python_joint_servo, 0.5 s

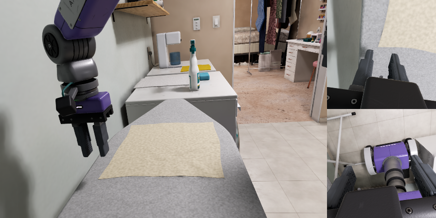R joints -37 35 -6 92 -15 64 39, 428 33 1072, 0 0 -100, 0 -100 0, 94. L joints 52 27 -13 82 -5 54 -61, 261 630 954, -1 -1 -100, -2 -100 1, 28. Torso joints 242. Camera -125 418 1185, 93 13 -35, 10 -99 -10
right.servo_j([-0.640, 0.608, -0.104, 1.610, -0.263, 1.125, 0.687])
right.gripper.move(0.094)
left.servo_j([0.904, 0.479, -0.219, 1.423, -0.079, 0.947, -1.062])
left.gripper.move(0.028)
torso.move(0.242)

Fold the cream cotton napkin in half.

left.servo_j([0.924, 0.521, -0.217, 1.429, -0.070, 0.891, -1.075])
left.gripper.move(0.029)
